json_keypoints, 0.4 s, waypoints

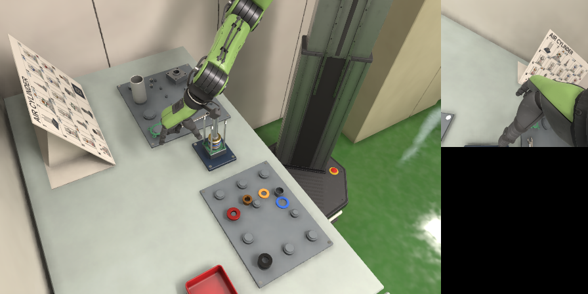R 467 -472 120, -8 7 -99, 31 -95 -9, 65, tips 15 -7 124, 15 101 125, 6 44 74, -10 41 66. Base. Camera 1102 -274 881, -63 -8 -77, -16 99 3
{"arm": {"points": [476.3, -480.5, 239.6, 453.8, -432.4, 124.0, 480.0, -512.6, 116.5], "thumb": [15.2, -7.4, 124.5], "index": [15.2, 101.0, 125.2], "middle": [6.4, 43.5, 74.0], "ring": [-10.0, 40.7, 65.7]}, "base": [0.0, 0.0, 0.000]}

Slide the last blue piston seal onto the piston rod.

{"arm": {"points": [506.5, -422.1, 245.0, 484.3, -376.9, 129.2, 524.6, -444.0, 122.0], "thumb": [15.2, -3.9, 124.8], "index": [15.3, 97.1, 125.7], "middle": [6.1, 43.5, 74.4], "ring": [-10.0, 40.4, 66.4]}}
